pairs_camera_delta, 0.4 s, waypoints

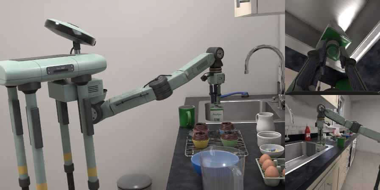R 389 28 1847, 7 98 18, 37 15 -92, 26. Camera 485, -7 -98 -18

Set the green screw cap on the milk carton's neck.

position x=+0 y=+5 z=-1 grip=-25
